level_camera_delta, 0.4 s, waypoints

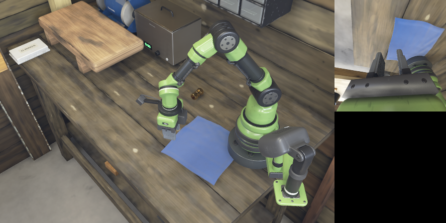R -18 808 725, 1 100 3, 31 -4 95, 32. Camera 979, -3 71 71, 100 4 0

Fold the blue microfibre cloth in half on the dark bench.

R541615481506542497492
